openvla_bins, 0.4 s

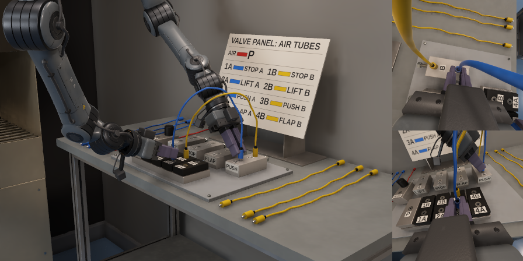R -69 60 1334, 72 19 66, 64 19 -75, 13. L 117 56 1361, 39 89 -25, -77 17 -62, 13. Base. Camera 472, -1 -97 -25

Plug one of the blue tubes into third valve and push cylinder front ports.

127 131 129 127 128 129 0 127 131 129 129 128 129 0 128 128 128
